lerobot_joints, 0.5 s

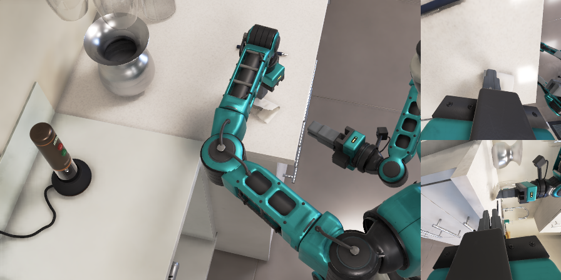R joints 73 12 -124 124 155 100 -159, 388 34 931, 93 34 -15, 14 5 99, 7. L joints 86 19 -87 70 85 -90 -19, 542 85 939, 0 0 -100, -94 -34 0, 0. Torso joints 200. Camera -94 521 2168, 42 -19 -89, -51 -86 -6
{"right_j1.pos": 72.7, "right_j2.pos": 12.4, "right_j3.pos": -124.1, "right_j4.pos": 124.3, "right_j5.pos": 155.3, "right_j6.pos": 99.9, "right_j7.pos": -159.0, "right_grip.pos": 8, "left_j1.pos": 85.6, "left_j2.pos": 18.6, "left_j3.pos": -86.5, "left_j4.pos": 70.3, "left_j5.pos": 85.4, "left_j6.pos": -90.4, "left_j7.pos": -18.5, "left_grip.pos": 0, "t1.pos": 199.8}

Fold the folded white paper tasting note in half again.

{"right_j1.pos": 72.6, "right_j2.pos": 12.3, "right_j3.pos": -124.1, "right_j4.pos": 124.3, "right_j5.pos": 155.3, "right_j6.pos": 99.9, "right_j7.pos": -159.0, "right_grip.pos": 9, "left_j1.pos": 86.2, "left_j2.pos": 19.7, "left_j3.pos": -85.8, "left_j4.pos": 75.1, "left_j5.pos": 85.9, "left_j6.pos": -91.8, "left_j7.pos": -14.9, "left_grip.pos": 0, "t1.pos": 199.9}
